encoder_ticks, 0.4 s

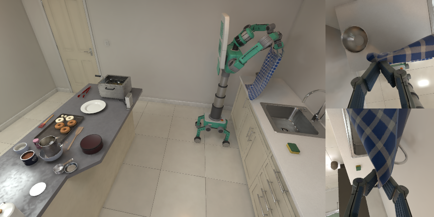R joints 151 22 62 100 -71 -101 -24, 466 -225 555, 37 -50 -78, 90 0 43, 3. L joints 141 30 77 94 -61 -93 62, 466 160 553, 29 0 -96, 0 -100 0, 3. Torso joints 486. Base. Camera -424 -2171 1107, -15 80 -58, 98 19 1
3769,2303,2753,3185,1238,896,1771,3,3652,2386,2924,3123,1360,991,2756,3,486,0,0,2048

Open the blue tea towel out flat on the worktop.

3665,2228,2683,3094,1119,963,1783,0,3573,2367,2875,3091,1217,1115,2733,0,486,0,0,2048
